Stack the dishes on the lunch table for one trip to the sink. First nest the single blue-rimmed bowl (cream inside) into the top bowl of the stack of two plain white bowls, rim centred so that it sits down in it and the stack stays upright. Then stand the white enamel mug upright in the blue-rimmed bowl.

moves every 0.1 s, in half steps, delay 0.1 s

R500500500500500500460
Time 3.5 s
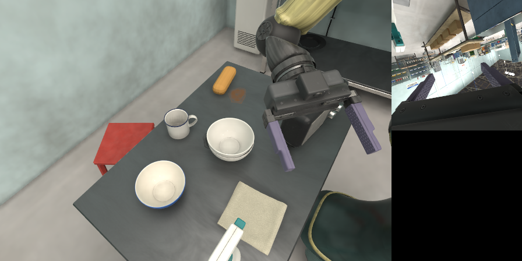C551 R540573290516528405599492514110e584498341

R488512508506500504460
R471532518517502507460
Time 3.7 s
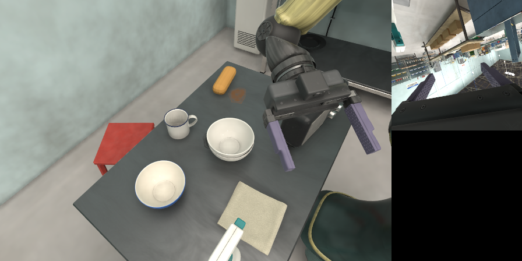C551 R539574291516530406599493514087e583499341

R453552527527504509460
R443562534532506511473
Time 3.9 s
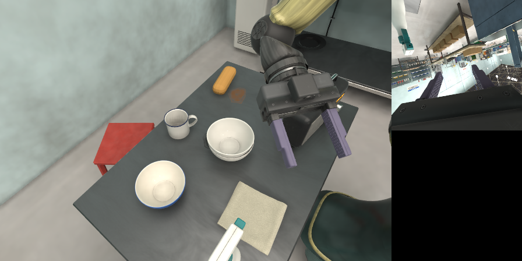C551 R536577293514536408599494513060e583499341

R440566538536506514500
R439568540536506514500
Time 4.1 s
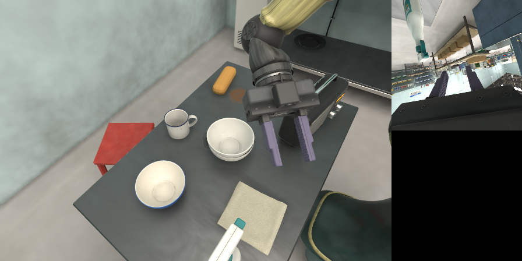C551 R529585296510548413599498510042e580501341

R439566540536506514500
R437566539536506514500
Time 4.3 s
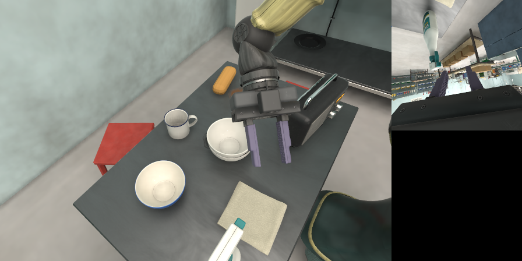C551 R521594302505562422600503508042e576505339

R437566539536506516500
R439564540536506516500
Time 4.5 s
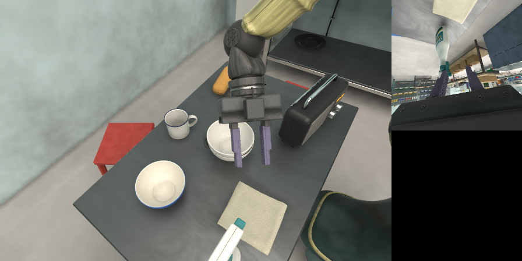C551 R514601306499572430600507507042e573507337

R440562542536506514500
R438562541536506514500
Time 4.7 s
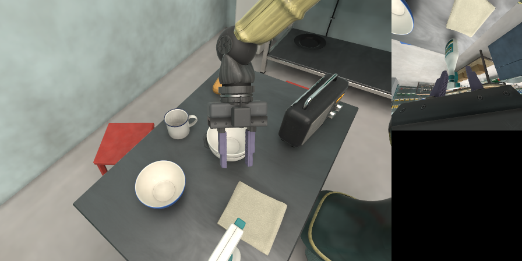C551 R507608311494580441599512506042e570510335

R438564541536506514500
R439564540538506515500
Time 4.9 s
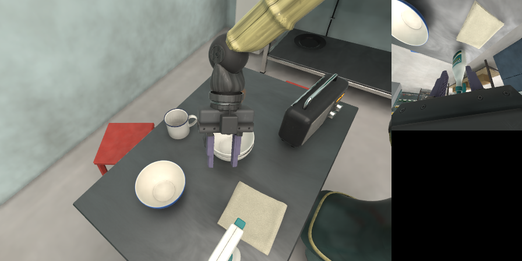C551 R501615315489587452599516506042e566514333

R441566539538506515500e468538456
R443568534536506516500e467544454
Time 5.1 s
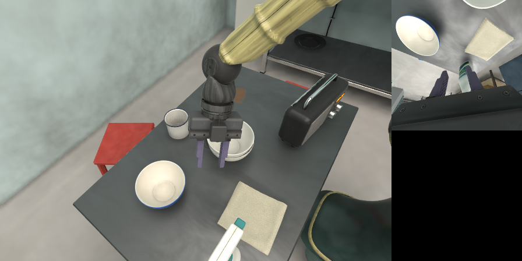C551 R494622319483592464598520507042e563518328

R446572530536506514500e466548452
R450576526536506514500
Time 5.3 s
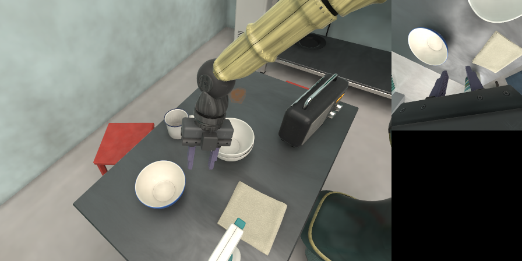C551 R488630323478595477597524507042e559523323

R461570516533504513500
R473558509526504512500
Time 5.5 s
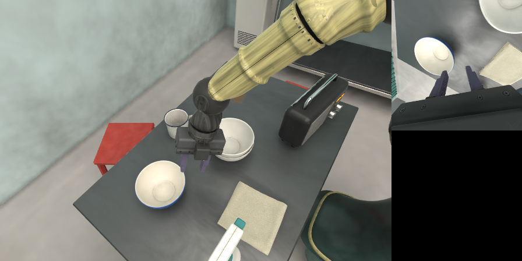C551 R483639325473596489596528509042e556529318

R484536503517504507500
hold
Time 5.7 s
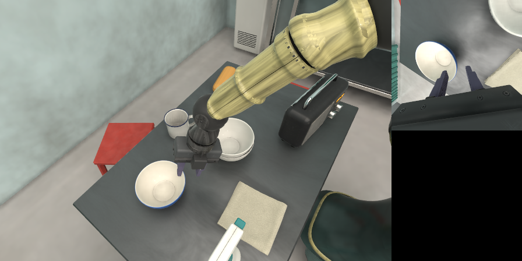C551 R481643325470595496595530510042e554533314

hold
R503498501501500502500
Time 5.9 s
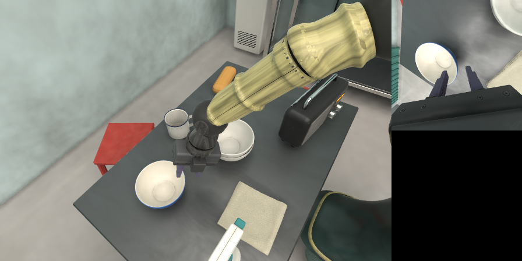C551 R481643325470595497595530510042e554533314

hold
hold
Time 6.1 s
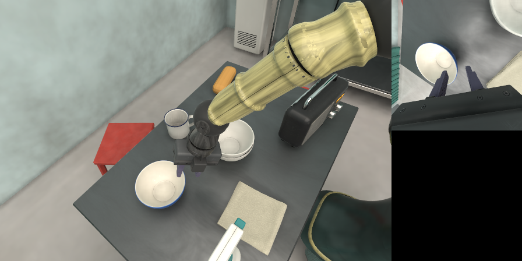C551 R482643325469595497595531510042e554533314

R498502501500500500494
R492518502
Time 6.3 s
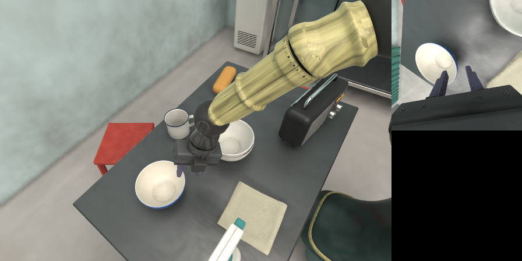C551 R481643325469595497595531510036e554533314

R485536505
R484544503
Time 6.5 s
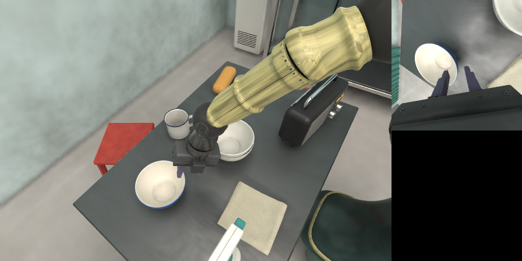C551 R480647326470595497595531510036e553537314

R485538501
R491526500
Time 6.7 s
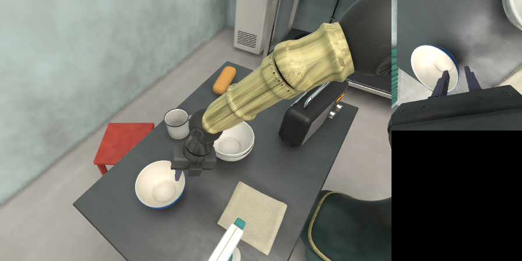C551 R478651326470595497595531510036e551539314

R498518501
R499506498
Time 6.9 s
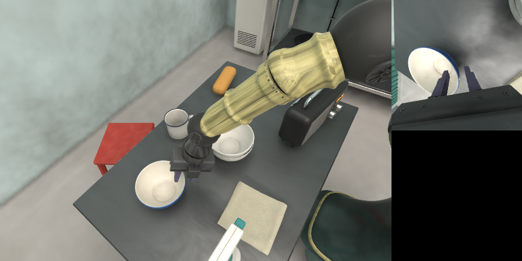C551 R478654327469595497595531510036e550543315

R498502496
R497500495
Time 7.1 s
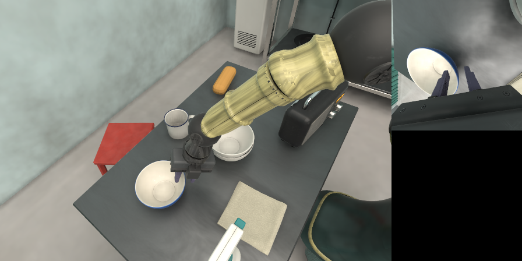C551 R477654327469595497595531510036e550543315

R500500496500500500464
hold
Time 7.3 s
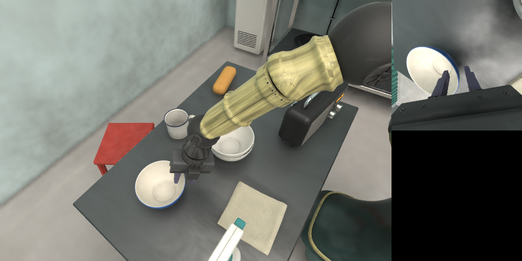C551 R477654325470595497595531510034e550543314

hold
R501500506
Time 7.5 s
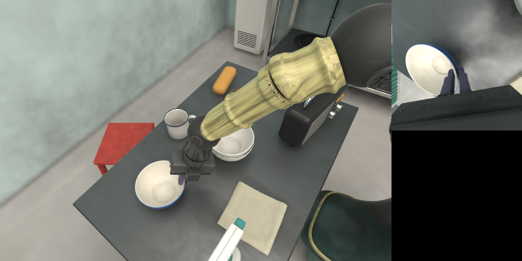C551 R477654325470595497595531510004e550543314

R501500506
hold
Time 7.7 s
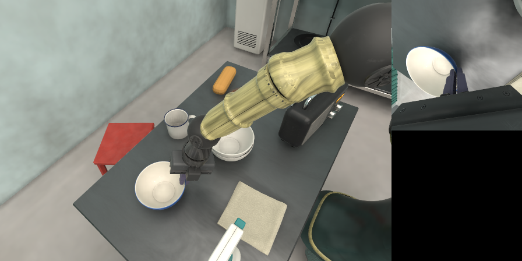C551 R477654326470595497595531510004e550543315

hold
hold
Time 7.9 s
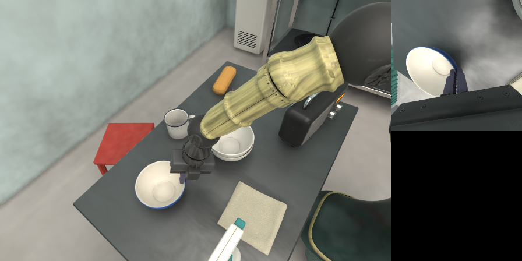C551 R477654326470595497595530510004e550543315

R504474505
R512448507500502500500
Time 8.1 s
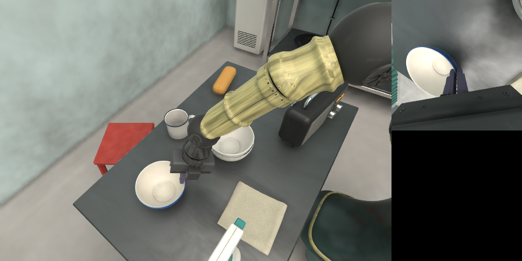C551 R478653327470595497595530510004e550542315

R524422513499504503500
R536408520499506503500
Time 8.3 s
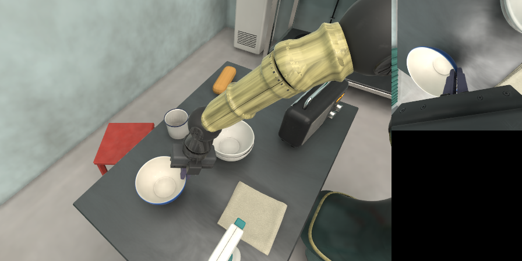C551 R480645328470595497595530508004e553535315

R547408528501506502500
R556418533500506500500
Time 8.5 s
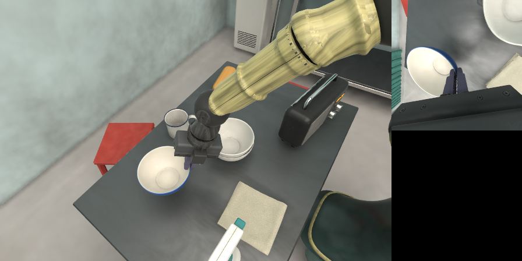C551 R485635331470595498595530506004e558525316

R567436539500508500500
R578456547500508500500
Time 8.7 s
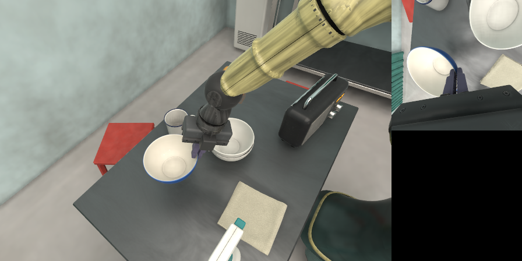C551 R492628335470595499595530503004e563517318

R586480550501506502500
R591494551499506503500
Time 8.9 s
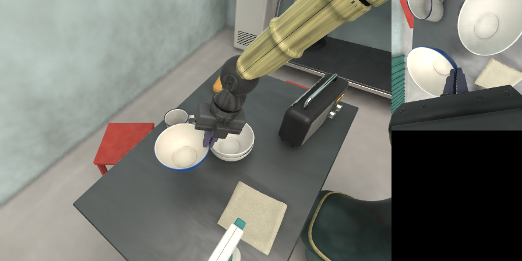C551 R499626339470595500595530502004e566514320

R592502553498506501500
R590504554500508500500
